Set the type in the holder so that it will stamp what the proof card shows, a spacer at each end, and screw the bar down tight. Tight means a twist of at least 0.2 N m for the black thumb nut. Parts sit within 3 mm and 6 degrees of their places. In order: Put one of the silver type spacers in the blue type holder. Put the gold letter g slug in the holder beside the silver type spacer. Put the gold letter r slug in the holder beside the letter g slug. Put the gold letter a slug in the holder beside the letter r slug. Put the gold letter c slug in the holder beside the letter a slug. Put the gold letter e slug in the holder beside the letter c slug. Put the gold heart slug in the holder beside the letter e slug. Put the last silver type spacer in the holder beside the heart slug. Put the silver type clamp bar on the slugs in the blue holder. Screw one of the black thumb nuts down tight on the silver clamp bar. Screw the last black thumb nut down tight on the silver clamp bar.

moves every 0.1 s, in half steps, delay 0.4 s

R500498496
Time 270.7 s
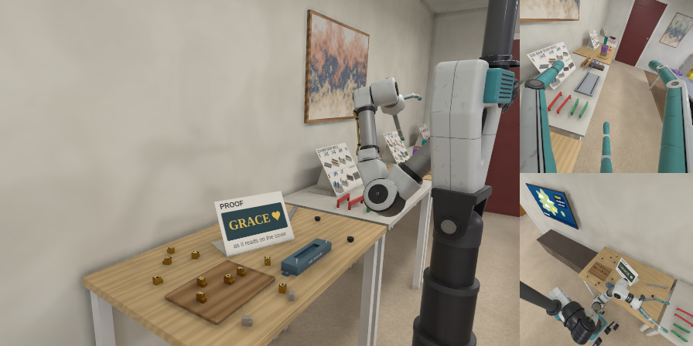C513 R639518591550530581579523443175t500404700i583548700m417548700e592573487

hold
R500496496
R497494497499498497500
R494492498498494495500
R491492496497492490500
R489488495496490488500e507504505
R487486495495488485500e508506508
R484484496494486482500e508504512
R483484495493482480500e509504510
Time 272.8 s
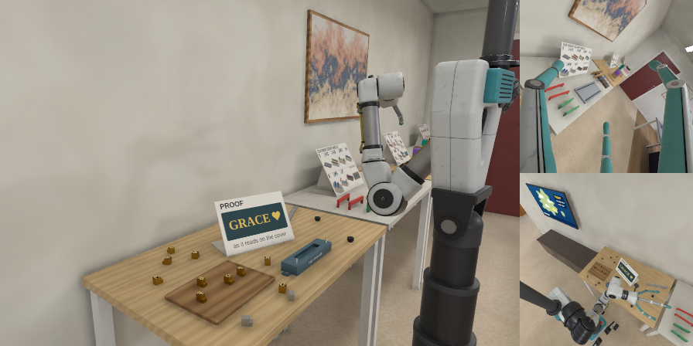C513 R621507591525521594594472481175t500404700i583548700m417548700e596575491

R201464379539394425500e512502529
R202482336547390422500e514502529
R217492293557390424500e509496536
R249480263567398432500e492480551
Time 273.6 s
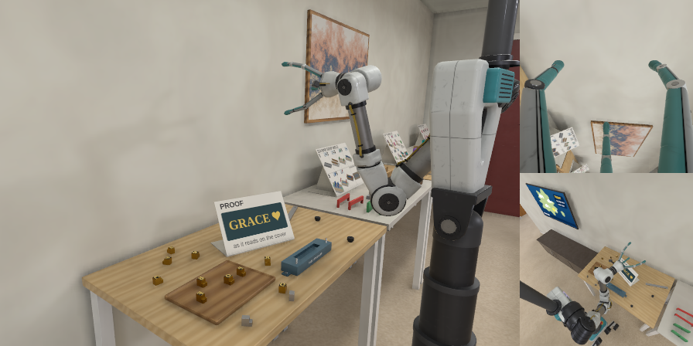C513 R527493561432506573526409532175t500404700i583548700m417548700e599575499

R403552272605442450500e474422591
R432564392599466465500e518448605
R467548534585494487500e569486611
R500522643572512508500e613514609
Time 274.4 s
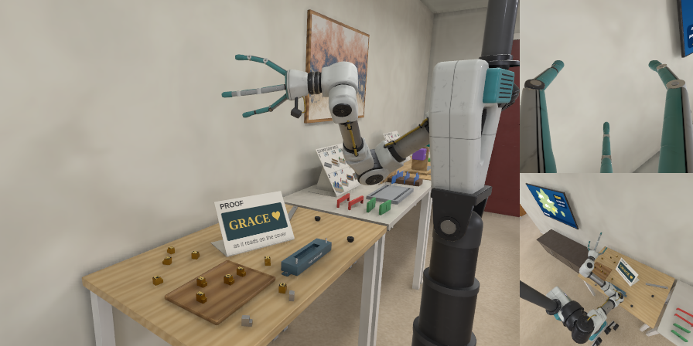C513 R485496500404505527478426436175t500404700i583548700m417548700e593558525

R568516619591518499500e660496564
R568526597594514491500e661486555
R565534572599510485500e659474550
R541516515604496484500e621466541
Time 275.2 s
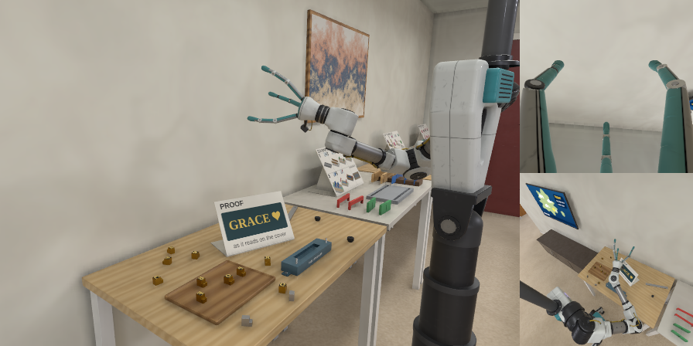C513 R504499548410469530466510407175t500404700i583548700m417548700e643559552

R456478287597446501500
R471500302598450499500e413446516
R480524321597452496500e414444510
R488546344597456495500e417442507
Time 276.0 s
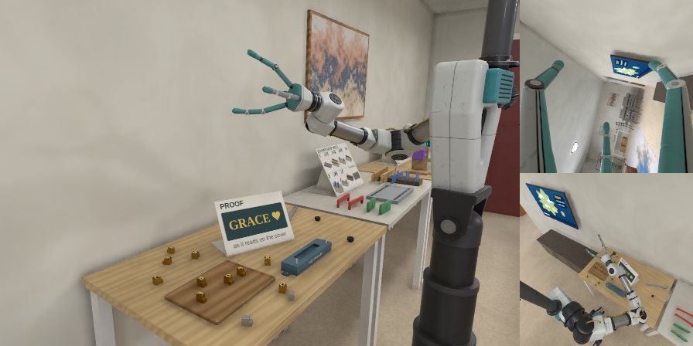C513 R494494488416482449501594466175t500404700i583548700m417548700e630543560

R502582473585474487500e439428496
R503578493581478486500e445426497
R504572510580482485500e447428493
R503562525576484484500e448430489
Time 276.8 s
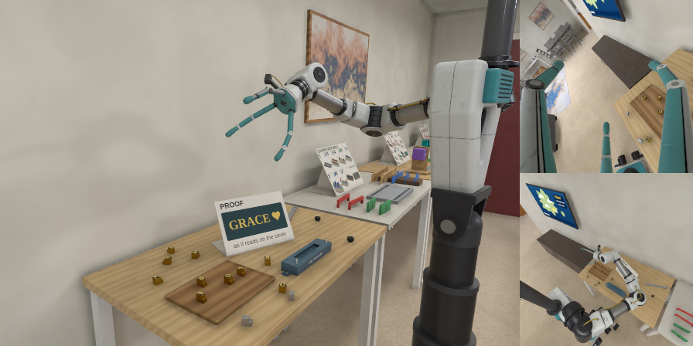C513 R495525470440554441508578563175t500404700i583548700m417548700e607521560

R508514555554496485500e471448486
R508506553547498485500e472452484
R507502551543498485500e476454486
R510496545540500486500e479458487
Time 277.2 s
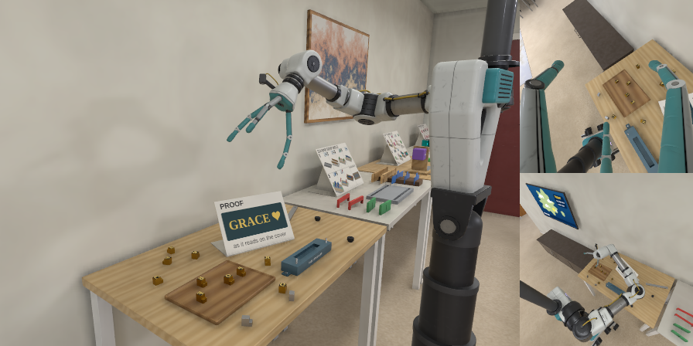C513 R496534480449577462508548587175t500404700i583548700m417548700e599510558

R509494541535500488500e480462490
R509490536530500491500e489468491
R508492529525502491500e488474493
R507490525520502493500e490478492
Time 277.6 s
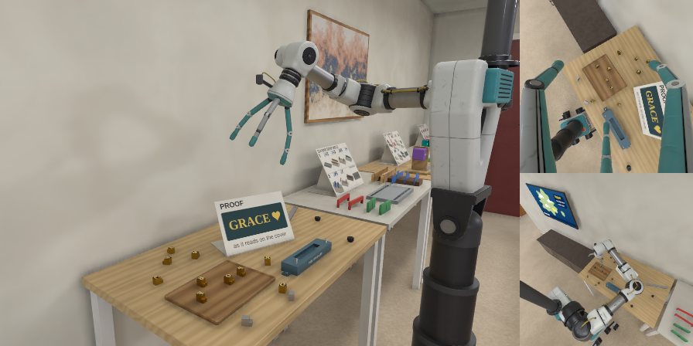C513 R498536491457589484509522597175t500404700i583548700m417548700e594502556

R506492518516502493500e491484496
R504494510510500496500
hold
R500498500
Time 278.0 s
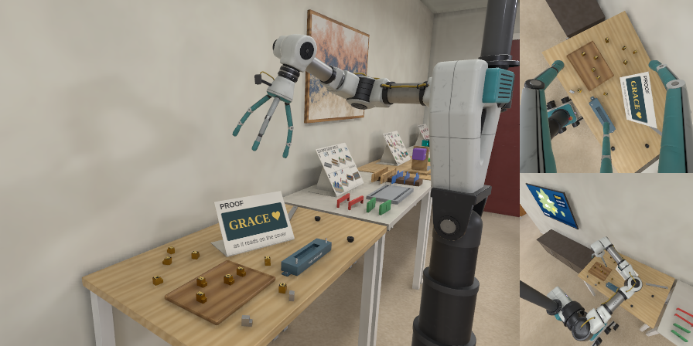C513 R500535498462592500510505599175t500404700i583548700m417548700e592496554

hold
hold
hold
hold
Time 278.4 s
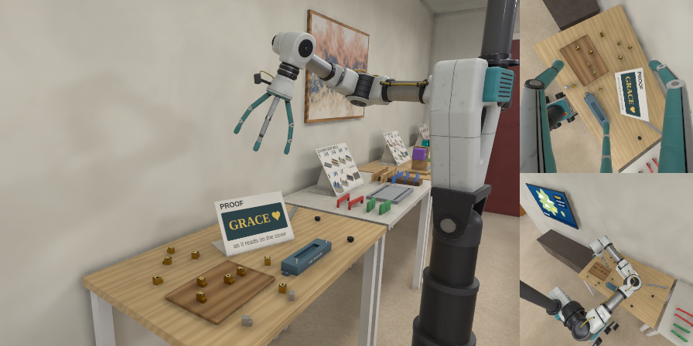C513 R501534501464593505511499599175t500404700i583548700m417548700e591494553

hold
R500496494
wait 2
R500498494
hold
R500498496
hold
R500500496e500500500
R500508496
R500520496e504510502
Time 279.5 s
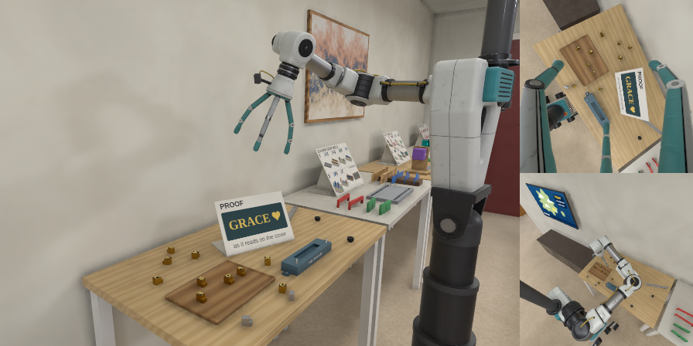C513 R501534501464593505511499599175t500404700i583548700m417548700e591493553

R499532497e504522502
R501546498e505536504
R501558498e505546504
R501566498e506554507
R499562497e503552503
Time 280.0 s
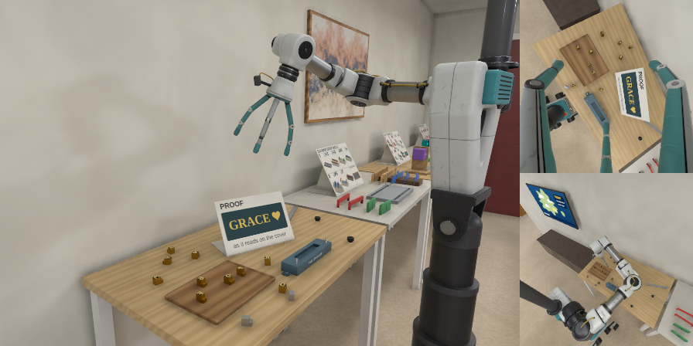C513 R501536500464593505511499599175t500404700i583548700m417548700e591494553

R499560497e501552503
R500556496e500552504
R502550496e500548504
R502548496e500550504
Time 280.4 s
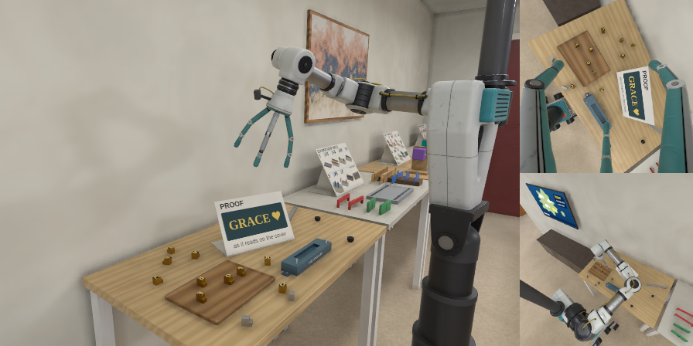C513 R501546501464593505511499599175t500404700i583548700m417548700e591501553

R499544497e498546504
R499552497e498550506
R499554497e498552506
R502558496e497556507
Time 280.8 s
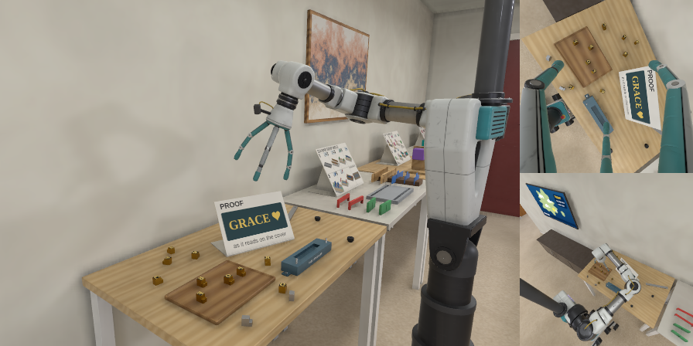C513 R501556501464593505511499599175t500404700i583548700m417548700e591509554

R501556498e497558507
R499556497e495556507
R499554497e495554507
R500548496e495548507
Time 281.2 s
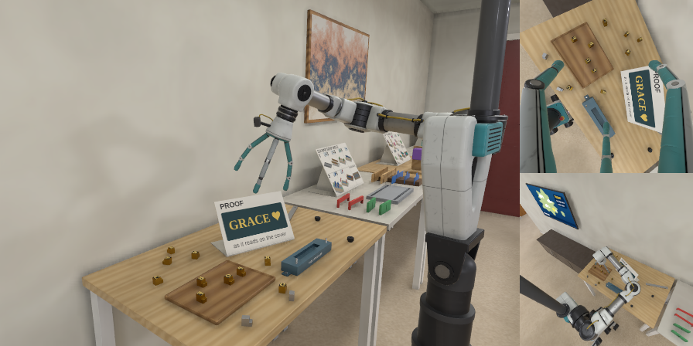C513 R501565501464593505511499599175t500404700i583548700m417548700e591517554

R500544496e495544507
R502540496e494542508
R502536496e494540508
R502526496e494534508
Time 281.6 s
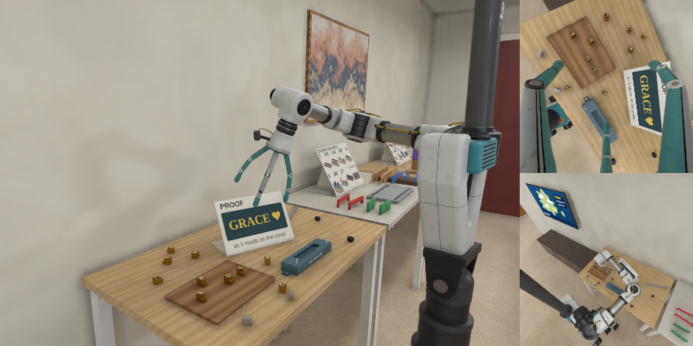C513 R501574501464593505511499599175t500404700i583548700m417548700e590526556

hold
hold
hold
hold
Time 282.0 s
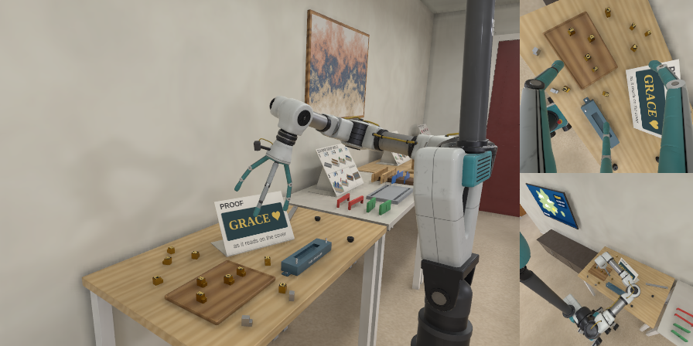C513 R501581501464593505511499599175t500404700i583548700m417548700e589533557

hold
hold
hold
R513520473506486496500t500504500i496498500m504498500
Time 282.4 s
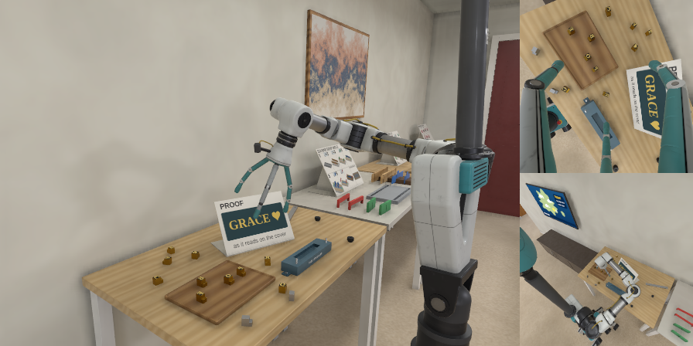C513 R501582501464593505511499599175t500404700i583548700m417548700e589535557

R528544447512466492500t500510500i491495500m509495500
R544568419519438491500t500512500i490494500m510494500
R553580403523416492500t500511500i490494500m510494500
R558586396526400494500t500511500i490494500m510494500
R558586396528392494500t500511500i490495500m510494500
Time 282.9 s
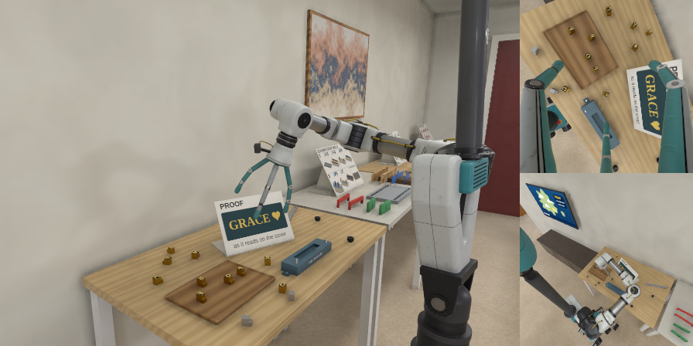C513 R501583500464593505509498600175t500405700i582547700m418547700e588535557

R554588399528388490500t500511500i490494500m510494500
R550590404527390481500t500511500i490494500m510494500
R542596413523396466500t500511500i490494500m510494500
R531602424519404454500t500511500i490494500m510494500
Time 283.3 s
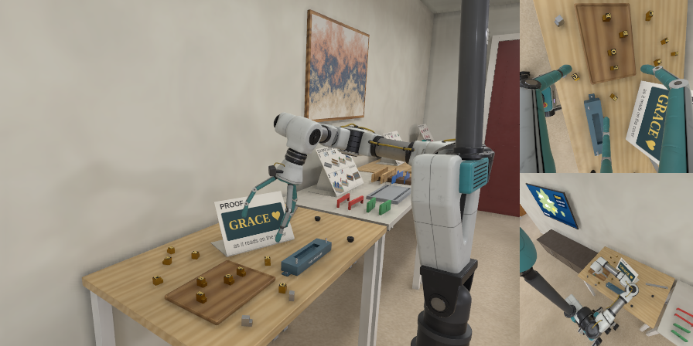C513 R510596486467594502467486593145t500421700i568539700m432539700e585540555

R520602446513424453500t500511500i490494500m510494500
R511592463508446464500t500511500i490494500m510494500
R508562482504470480500t500512500i490494500m510494500
R503532493t500512500i490494500m510494500
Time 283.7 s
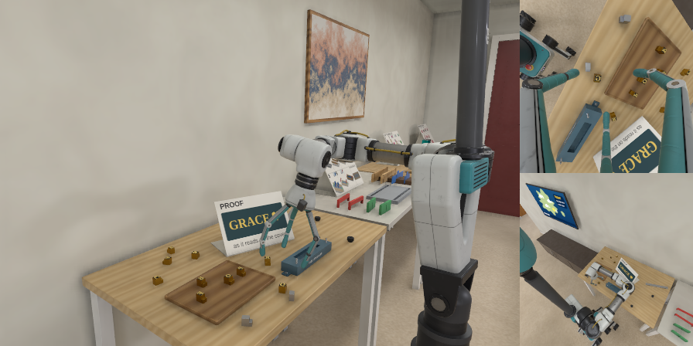C513 R519611469476597499417480552114t500436700i555532700m445531700e578544548

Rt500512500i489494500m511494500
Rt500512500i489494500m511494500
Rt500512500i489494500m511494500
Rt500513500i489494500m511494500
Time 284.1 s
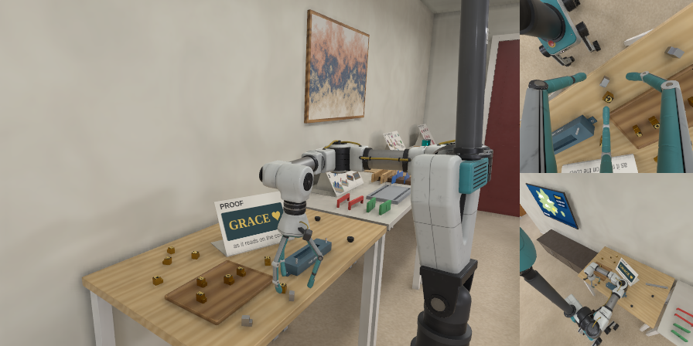C513 R523627462499600501402499518084t500451700i542524700m458524700e570552538

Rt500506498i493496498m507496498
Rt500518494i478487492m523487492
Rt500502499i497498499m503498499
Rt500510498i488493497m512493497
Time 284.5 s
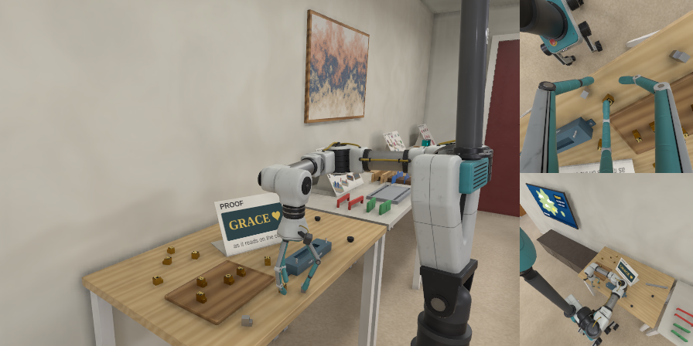C513 R523628462500600501401500516052t500468700i528516700m472516700e569553537

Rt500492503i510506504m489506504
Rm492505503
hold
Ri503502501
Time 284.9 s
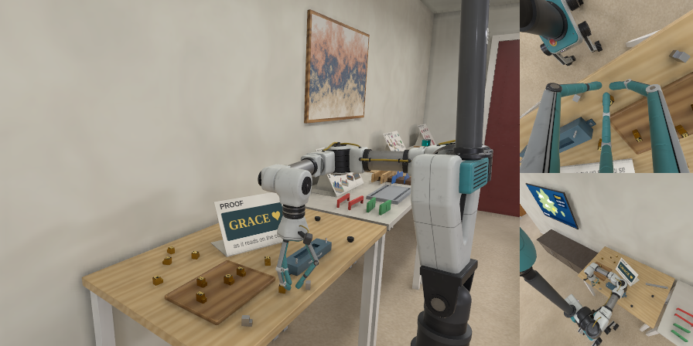C513 R523628462500600501401499516014t500484696i511506695m490506695e569553538

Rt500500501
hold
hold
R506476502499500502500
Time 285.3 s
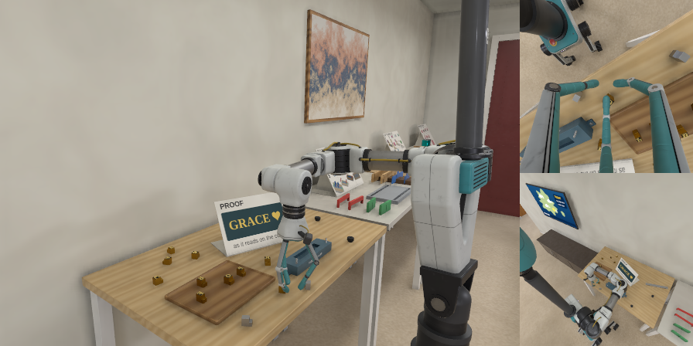C513 R523628462500600501401499516034t500476699i520511699m480512699e569553538

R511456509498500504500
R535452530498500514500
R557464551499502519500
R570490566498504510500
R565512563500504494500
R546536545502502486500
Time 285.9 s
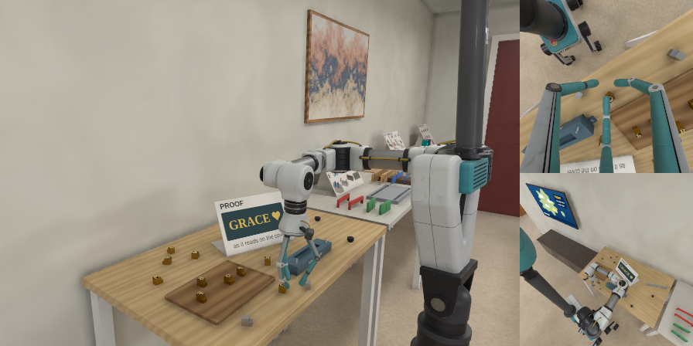C513 R524624463498600500401498516035t500476700i521512699m480512699e570551539

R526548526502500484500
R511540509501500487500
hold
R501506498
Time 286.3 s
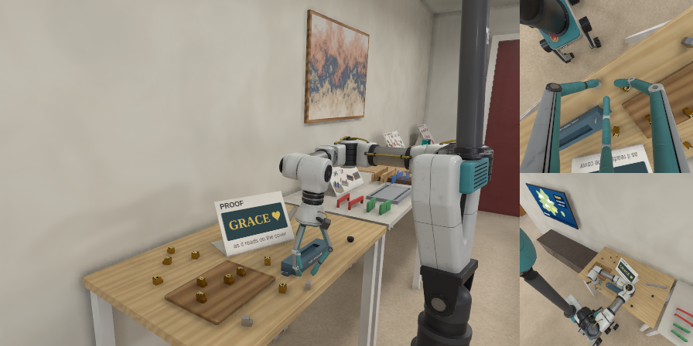C513 R534623474493600499402494518035t500476700i521512699m480512699e580549551

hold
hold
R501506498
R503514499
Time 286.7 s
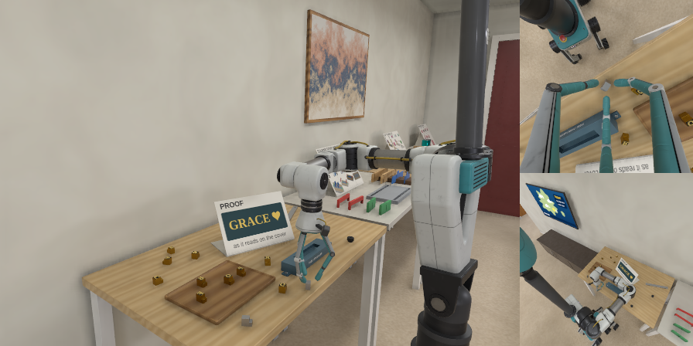C513 R537629476500600500402500518035t500476700i521512699m480512699e582553552

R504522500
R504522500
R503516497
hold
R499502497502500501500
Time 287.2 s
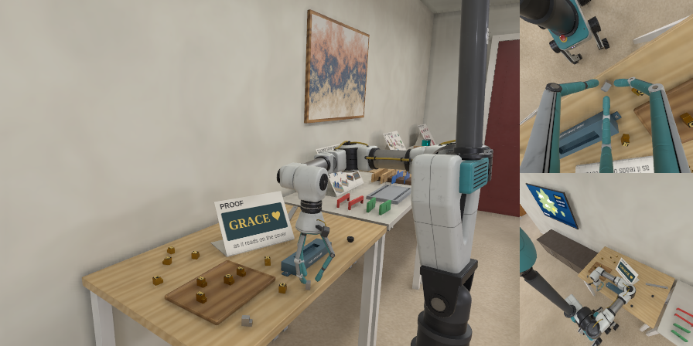C513 R537630476500600500402500518035t500476700i521512699m480512699e582553552

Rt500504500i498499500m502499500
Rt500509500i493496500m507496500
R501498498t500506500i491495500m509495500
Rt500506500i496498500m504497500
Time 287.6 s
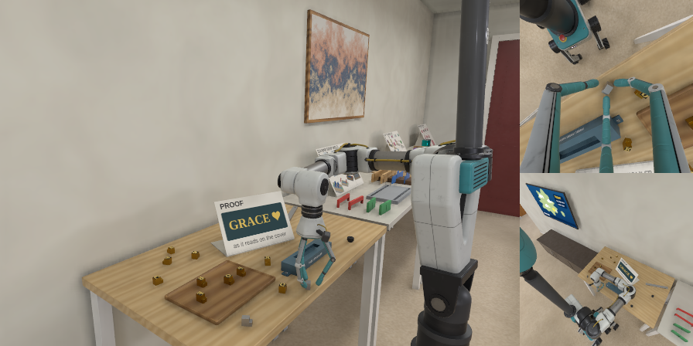C513 R538633476500600500402500518035t500476700i521512699m480512699e583555552

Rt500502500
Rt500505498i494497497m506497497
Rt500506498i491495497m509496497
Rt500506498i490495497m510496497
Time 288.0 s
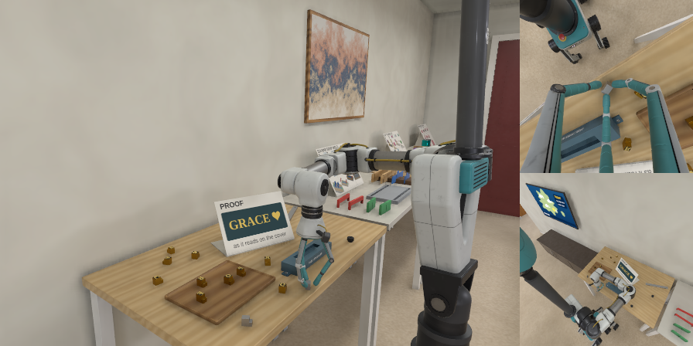C513 R538633476500600500402500518021t500484700i515509700m485509700e582555552

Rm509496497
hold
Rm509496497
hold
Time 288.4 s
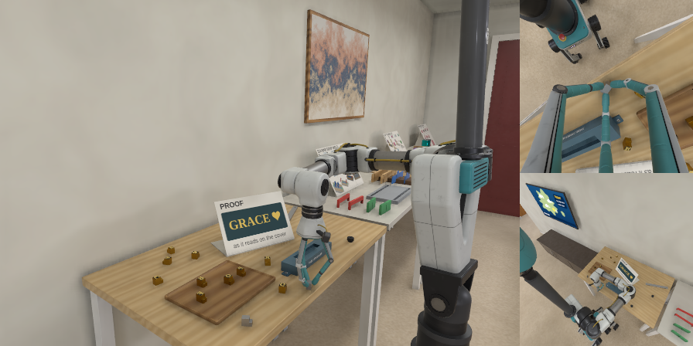C513 R538633476500600500402500518016t500488698i514507699m486506699e582555552

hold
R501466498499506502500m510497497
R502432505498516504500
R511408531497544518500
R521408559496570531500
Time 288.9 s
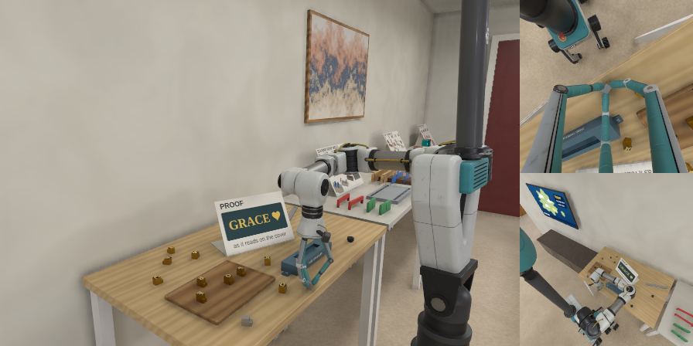C513 R538633476500600500402500518015t500489698i514507699m486506699e582555552

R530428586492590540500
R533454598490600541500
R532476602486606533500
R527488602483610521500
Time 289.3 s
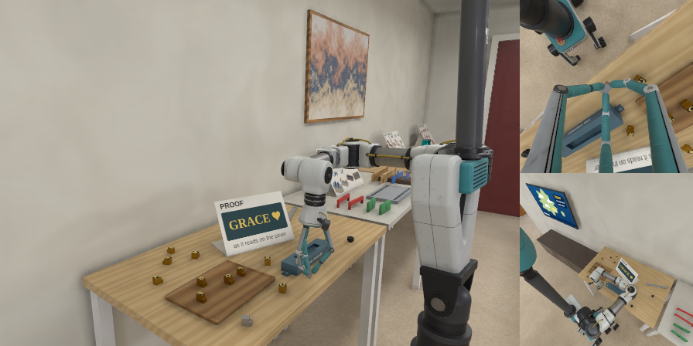C513 R538623479494600500405495532015t500489698i514507699m486506699e585551555

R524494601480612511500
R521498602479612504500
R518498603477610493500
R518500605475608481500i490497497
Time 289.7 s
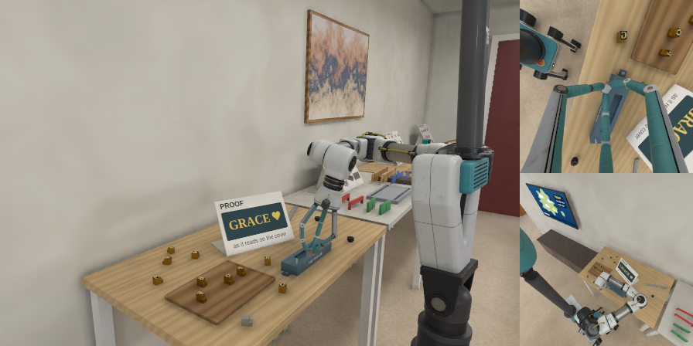C513 R542615496473596503441481579015t500489698i514507699m486506699e605547568

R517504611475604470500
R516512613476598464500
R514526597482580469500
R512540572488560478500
